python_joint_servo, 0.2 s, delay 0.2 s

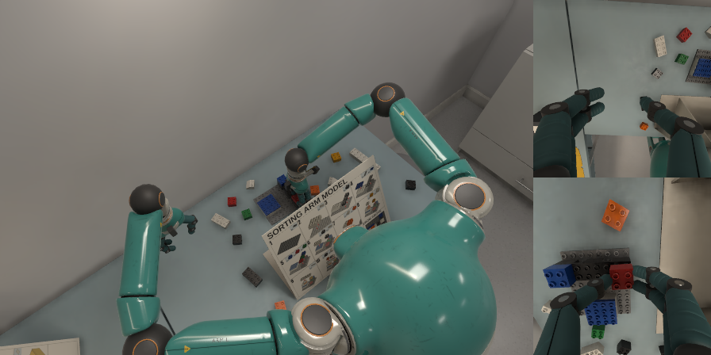R joints 111 40 -100 102 -83 65 85, 437 -33 865, 0 0 -100, -100 6 0, 25, tips 0 -21 144, 12 21 146, -12 21 146. L joints 98 88 -66 99 -75 99 -55, 464 365 1063, 0 0 -100, -1 -100 0, 49, tips 0 34 145, 12 -32 146, -12 -32 146. Torso joints 454. Base. Camera 4 304 1932, 46 -24 -86, -59 -80 -9
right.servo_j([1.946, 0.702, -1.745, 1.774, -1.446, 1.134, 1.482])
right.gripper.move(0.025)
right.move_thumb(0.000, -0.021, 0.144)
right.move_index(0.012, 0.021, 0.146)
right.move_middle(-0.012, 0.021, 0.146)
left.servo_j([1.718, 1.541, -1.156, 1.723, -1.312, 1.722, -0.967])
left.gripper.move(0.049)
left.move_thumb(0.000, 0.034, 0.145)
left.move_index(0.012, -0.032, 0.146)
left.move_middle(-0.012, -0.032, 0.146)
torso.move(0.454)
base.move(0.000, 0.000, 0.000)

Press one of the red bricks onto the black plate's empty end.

right.servo_j([1.942, 0.703, -1.747, 1.774, -1.450, 1.130, 1.484])
right.gripper.move(0.010)
right.move_thumb(0.000, 0.003, 0.133)
right.move_index(0.012, 0.000, 0.138)
right.move_middle(-0.012, 0.002, 0.139)
left.gripper.move(0.050)
left.move_index(0.012, -0.033, 0.146)
left.move_middle(-0.012, -0.033, 0.146)
